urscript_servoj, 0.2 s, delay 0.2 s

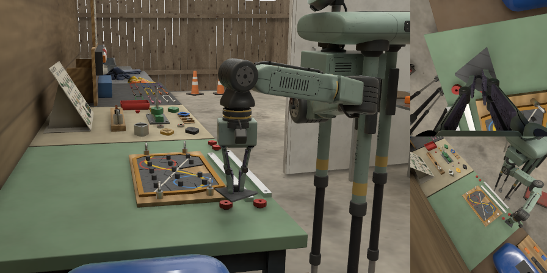R joints -91 103 82 79 -101 -99 110, 596 452 82, 0 1 -100, 99 -15 0, 12. Torso joints 617. Base. Camera 864 1446 428, -19 -96 -22, -98 19 0
servoj([-1.5911, 1.7955, 1.4393, 1.3709, -1.7636, -1.7363, 1.9124])
rq_move(229)
set_torso([0.617])
set_base([0.000, 0.000, 0.0000])

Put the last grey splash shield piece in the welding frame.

servoj([-1.6115, 1.8623, 1.4371, 1.5871, -1.8637, -1.6951, 1.0133])
rq_move(255)
